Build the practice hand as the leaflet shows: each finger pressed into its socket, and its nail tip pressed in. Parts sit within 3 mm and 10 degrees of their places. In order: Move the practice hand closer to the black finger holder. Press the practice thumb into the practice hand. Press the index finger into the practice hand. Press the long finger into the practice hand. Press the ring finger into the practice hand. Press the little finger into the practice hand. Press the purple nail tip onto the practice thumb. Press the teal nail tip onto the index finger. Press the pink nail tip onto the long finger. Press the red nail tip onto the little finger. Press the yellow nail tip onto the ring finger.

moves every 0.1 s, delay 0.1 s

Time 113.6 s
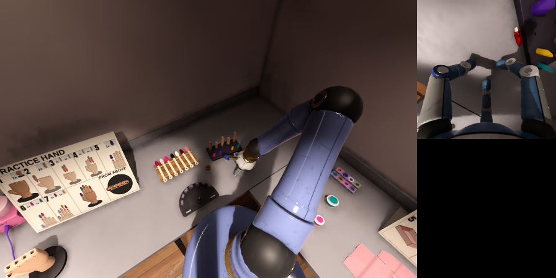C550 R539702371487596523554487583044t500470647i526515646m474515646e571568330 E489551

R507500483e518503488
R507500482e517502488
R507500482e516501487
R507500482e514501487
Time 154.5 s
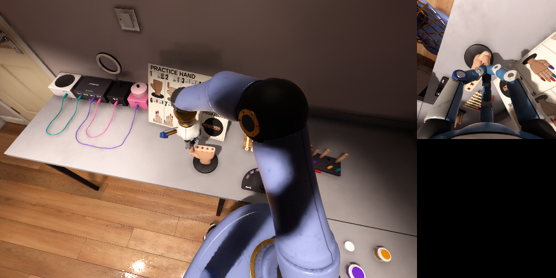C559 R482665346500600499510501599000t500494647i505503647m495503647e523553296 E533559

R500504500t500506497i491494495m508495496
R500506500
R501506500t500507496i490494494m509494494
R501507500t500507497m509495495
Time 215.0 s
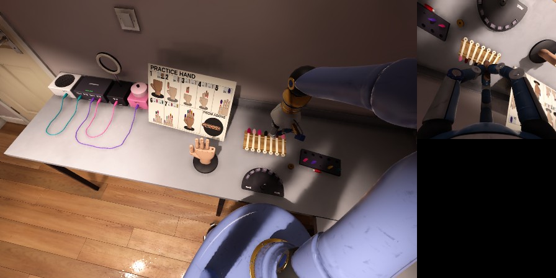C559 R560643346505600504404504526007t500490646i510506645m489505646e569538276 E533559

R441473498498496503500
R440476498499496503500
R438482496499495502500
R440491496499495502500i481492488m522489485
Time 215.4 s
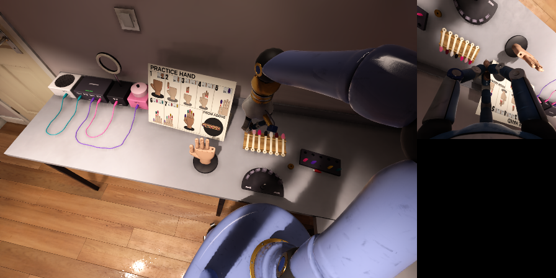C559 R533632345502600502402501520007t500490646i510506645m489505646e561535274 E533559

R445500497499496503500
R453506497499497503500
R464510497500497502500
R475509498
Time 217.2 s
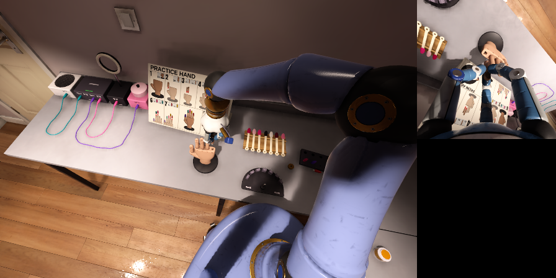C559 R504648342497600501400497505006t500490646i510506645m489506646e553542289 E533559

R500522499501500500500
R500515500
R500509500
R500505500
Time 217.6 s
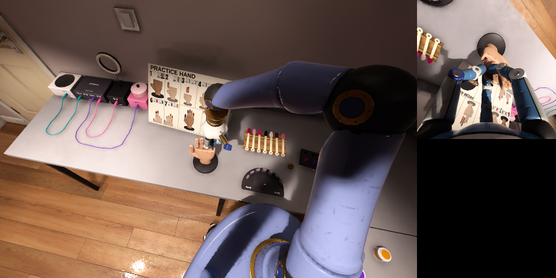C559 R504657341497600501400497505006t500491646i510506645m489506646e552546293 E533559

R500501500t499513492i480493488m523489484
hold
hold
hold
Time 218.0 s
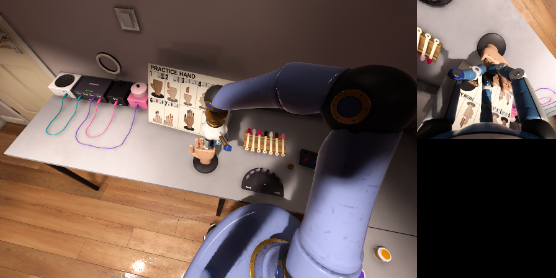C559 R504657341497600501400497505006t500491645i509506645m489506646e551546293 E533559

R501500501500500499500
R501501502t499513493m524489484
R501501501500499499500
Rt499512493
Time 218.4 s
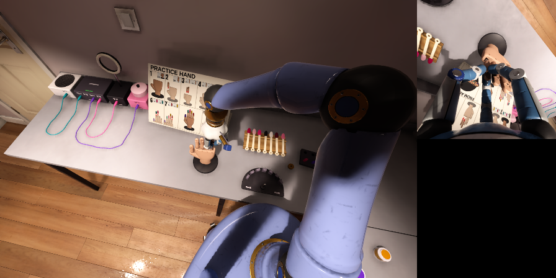C559 R504658342498600501400498505006t500491645i510506645m489506646e551546294 E533559

R500499500
Rt499512493
Rt499512493
Rt499512493
Rt499512493
Rt499512493
Rt499512493m524489483
R500501499500500501500t499512493
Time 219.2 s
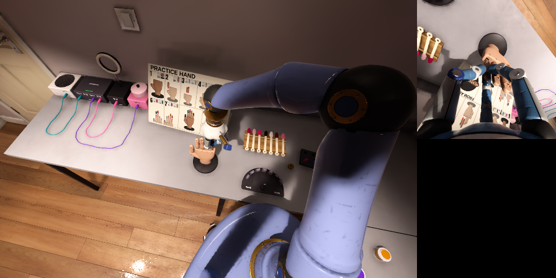C559 R504658342499600501400499504006t500491645i510506645m489506646e551546294 E533559

R501501498t499512493
R501502499500500501500t499512493
R500503500t499512493
R499503500t499512493
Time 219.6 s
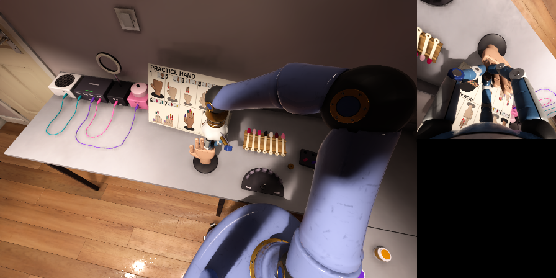C559 R505659342497600501400497504006t500491645i510506645m489506646e551546294 E533559

R500503500t499512493m525489483
Rt499512493
Rt499512494i480493489
Rt499512494
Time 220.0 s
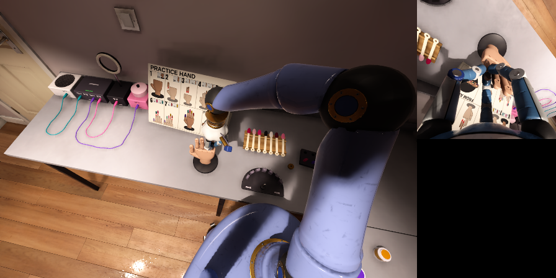C559 R505659342497600501400497504006t500491645i510506645m489506646e551547294 E533559

Rt499512494
Rt498512493i480493488
Rt498512493
Rt498511494
Rt498511494
Rt498511494
R500503500t498511494
R500505500t498511494
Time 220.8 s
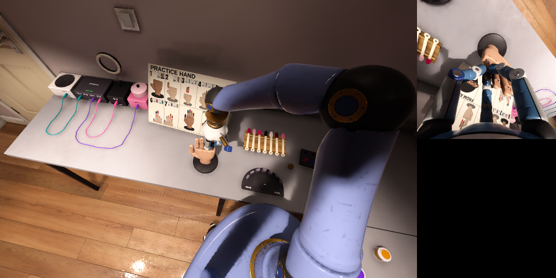C559 R505659342497600501400497504006t500491646i510506645m489506646e551547295 E533559

R500505500t498511494
R501505500t498511494
R501506500t498511494
R501507500t498511494
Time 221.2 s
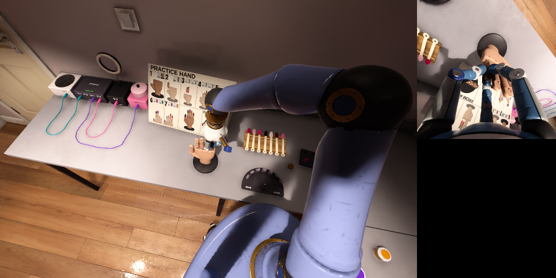C559 R504660342497600502400497504006t500491646i510506645m489506646e551547295 E533559

R501508499t498511494
R500508499t498511494
R500506500t498511494
Rt498511494
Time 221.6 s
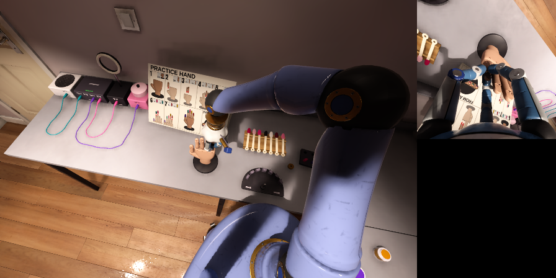C559 R504662342497600502400497504006t500491646i510506645m489506646e551548296 E533559

Rt498511494
Rt498511494
Rt498511494
Rt498511494
Rt498511494
R500502499t498511494m525489483
R500499500t498511494i481494489
R500498500t498511494
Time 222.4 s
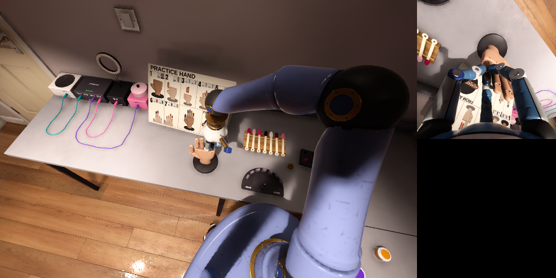C559 R504661342497600502400497504006t500491646i510506645m489506646e551548296 E533559

R500497499t498511494
Rt498511494
Rt498511494
Rt498511494
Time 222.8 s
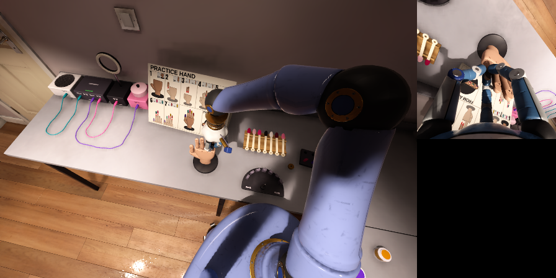C559 R505661341498600501400497504007t500491646i510506645m489506646e551547295 E533559

Rt498511494
Rt498511494
Rt498511494m526489482
R500499500t498510494
Rt498510494
R500499499t498510494
Rt498510495i480494489
R500500500t498510495
Rt498510495
Rt498511494
Rt498510495
Rt498510495i482493489m524489483
R500499500t499505498i490497496m513495493
R501498500t500499500i499500500m501500500
R501498500i501501500m499501500
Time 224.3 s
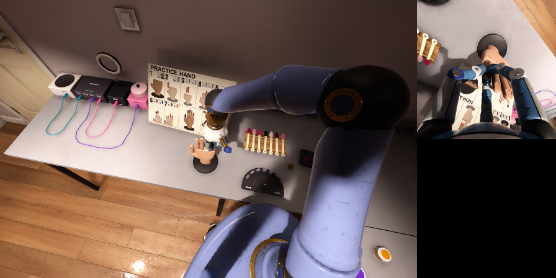C559 R505661342497600501400497504008t500490646i510506646m489506646e551548295 E533559

Rt500499499i501501499m499501499
R500499500t500498499i501501499m499501499
Rt500497500i502502500m498501500
Rt500490501i508505500m492504500
Rt500489501i509505501m492505500
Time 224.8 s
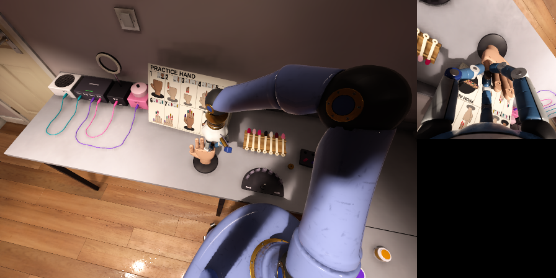C559 R505661342497600501400497504014t500487645i513508646m486508646e551547295 E533559

Rm494503500
Rt500496500
Rt500498500
hold
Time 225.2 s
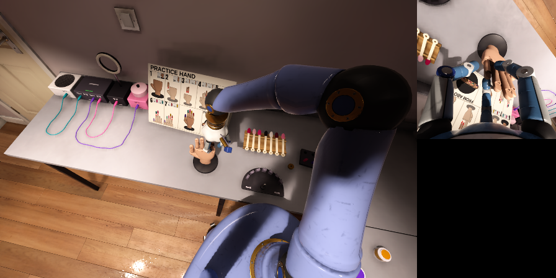C559 R505661342497600501400497504033t500475646i521513647m479512646e551547295 E533559

hold
hold
R500499500
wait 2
R500498500
R500489499
R500478499
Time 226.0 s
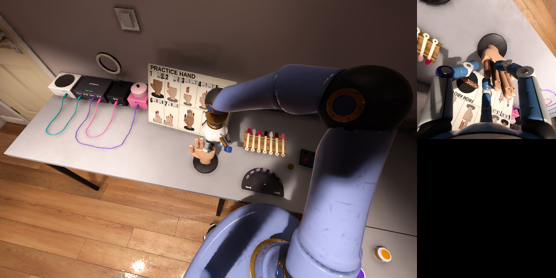C559 R505660342497600501400497504034t500475646i521513647m479512646e551547295 E533559

R502468500
R507462501499501500500
R524463501499505500500
R543470500499509500500t500502500i498498500m502499500
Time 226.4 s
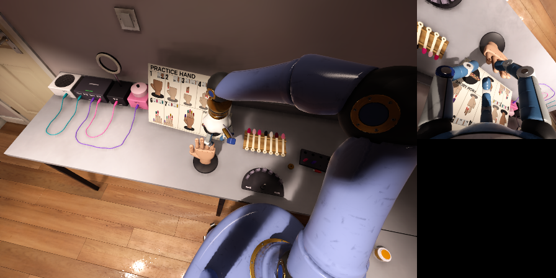C559 R507645342497600501400497506034t500475646i521513647m478512646e553542288 E533559

R555487499499511500500t500505500i496497500m504498500
R559504498499511499500
R558516499499511499500t500506497i491495496m508495496
R557522499499512499500t500501500i499499500m501499500
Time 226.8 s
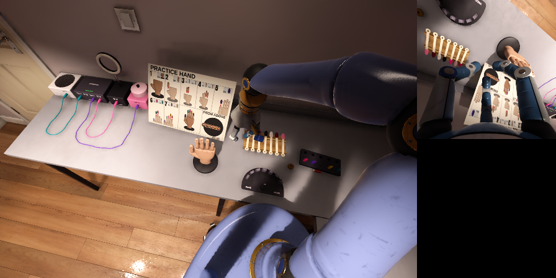C559 R531642342498600501402497522025t500480646i518510647m482510646e560537278 E533559

R557525499499512499500t500505498i493496497m507496497
R557526498500511499500t500511496i487493493m513493494
R556527498500511499500t500498501i503502501m498502501
R555527499500511499500t500494503m493504504
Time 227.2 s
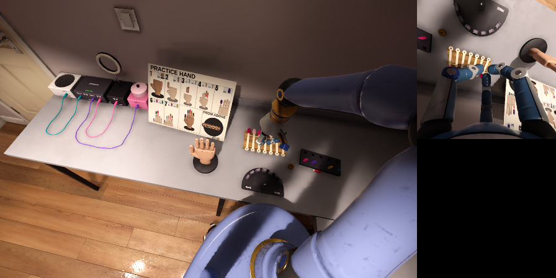C559 R556653342498600500408498539004t500488643i507504642m492504642e569539278 E533559

R554527499500511499500
R554527499500511499500i504502502
R554527499500511499500
R555527498500511498500
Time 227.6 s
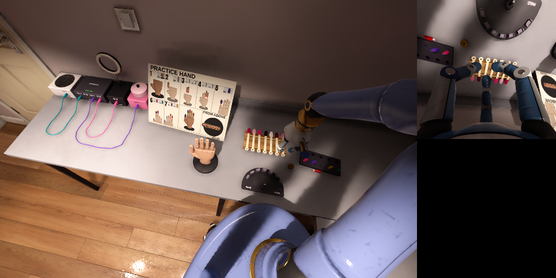C559 R580665341498600500416499554023t500480647i517510646m483509647e579545282 E533559

R556527498500511498500
R554526498500511499500
R550524498500511499500
R544522498500509498500
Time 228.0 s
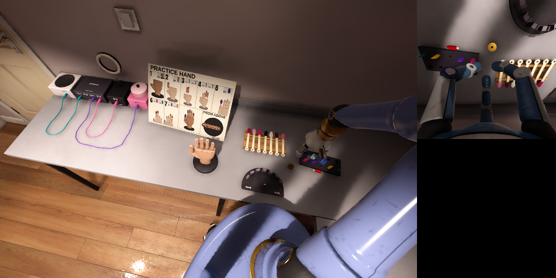C559 R604677341499600499426500567024t500480647i517510647m483509647e591554286 E533559

R536518500501507498500
R528513501501505499500
R518508501500504499500
R510505501
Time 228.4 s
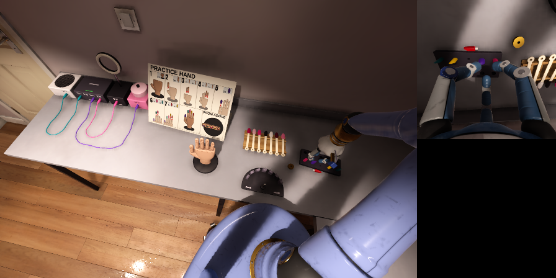C559 R619685340500600499433500574024t500480647i517510647m483509647e599563288 E533559

R504503500
hold
R500499500
hold
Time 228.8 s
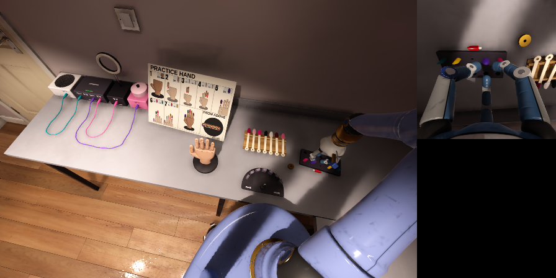C559 R621686341500600499434501575024t500480647i517510647m483509647e600564288 E533559

hold
R500500500
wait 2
R501506500
R501513499
R501515499500501500500
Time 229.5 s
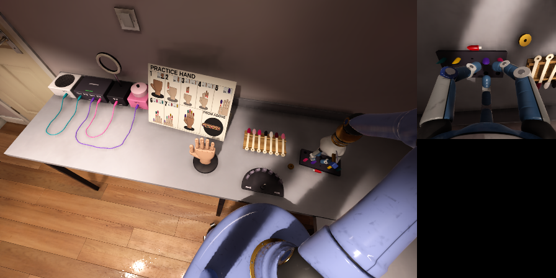C559 R621687341501600499434501575024t500480647i517510647m483509647e601565289 E533559

R501514500
R500511501501500500500
R500507501
R500503500
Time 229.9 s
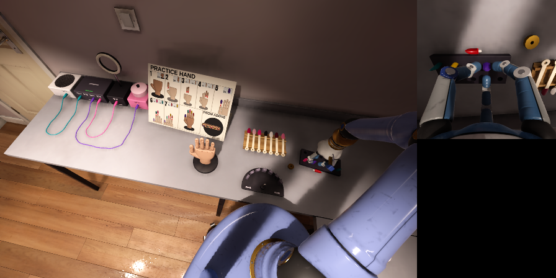C559 R621693341500600499434501575024t500480647i517510647m483510647e602569291 E533559

hold
hold
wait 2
Rt500505500i496498500m505498500
hold
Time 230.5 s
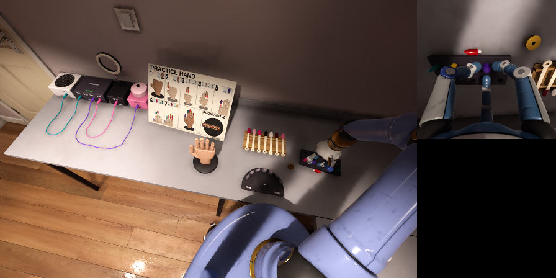C559 R621694341500600500434501575023t500480647i517510647m483509647e602569291 E533559

Rt500505500i495497500m505497500
Rt500505500i495497500m505497500
Rt500505500i495497500m505497500
Rt500505500i495497500m505497500
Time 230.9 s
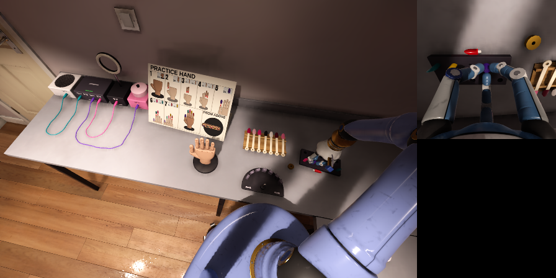C559 R621694341500600500434501575008t500488647i511506647m490506647e602569291 E533559

Rt500505500i495497500m505497500
Rt500505500i495497500m501499500
Rt500503498i496498497m505497497
Rt500505496i492496494m509495494
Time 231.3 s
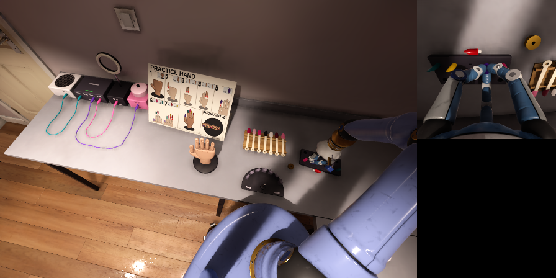C559 R621694341501600500434501575003t500492648i508505648m492505648e602569291 E533559

hold
Ri493497496
hold
Rt500508496i489495494m512493493
Rt500512494i485492490m517490489
R500495500i484492490
R500485499m517490488
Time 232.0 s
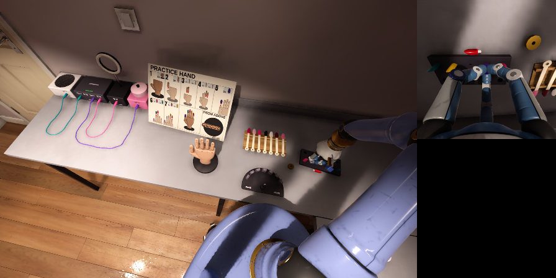C559 R621694341500600500434501575000t500492646i507504646m493504647e602569291 E533559

R499474499
R496464500
R482461501
R461465502501498500500
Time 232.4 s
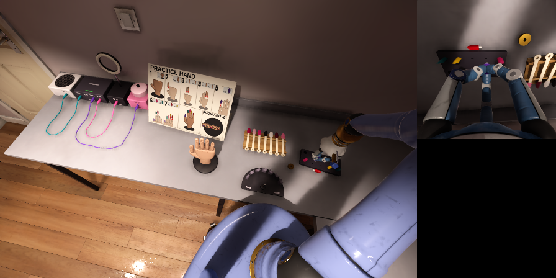C559 R620683341501600500434500575000t500492646i507503646m493504647e600562287 E533559

R446471503
R442473502501498500500
R441474501501497500500
R439475500501497501500
